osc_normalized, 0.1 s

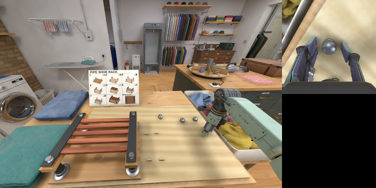R 462 -508 34, 0 0 -100, -39 92 0, 54. Base. Camera 241 -28 510, 81 -26 -52, -31 -95 0

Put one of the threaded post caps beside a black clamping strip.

[-0.001, 0.000, 0.005, 0.000, 0.000, 0.000, 0.77, 0.000, 0.000, 0.000]
